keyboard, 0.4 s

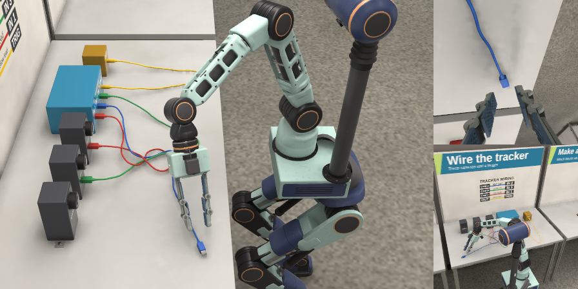R -25 1050 939, 17 84 -51, 95 0 31, 36. Base. Camera 1988, 1 65 76, 100 -2 0

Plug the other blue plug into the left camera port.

> d4 f6 s9 q1
